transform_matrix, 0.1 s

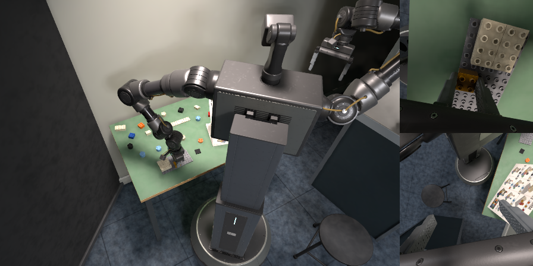R 266 -216 1377, -21 6 -98, 30 95 0, 110. L 63 382 770, 0 0 -100, 70 71 0, 30. Base. Camera -725 38 2022, 63 17 -76, 27 -96 1
right matrix: -0.932 0.298 -0.208 0.266 0.291 0.954 0.064 -0.216 0.217 -0.001 -0.976 1.377; gripper: 0.110
left matrix: -0.715 0.699 0.000 0.063 0.699 0.715 -0.001 0.382 -0.001 -0.001 -1.000 0.770; gripper: 0.030
base: 0.000 0.000 0.000

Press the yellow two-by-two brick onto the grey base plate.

left matrix: -0.715 0.699 0.000 0.063 0.699 0.715 -0.001 0.380 -0.001 -0.001 -1.000 0.770; gripper: 0.000
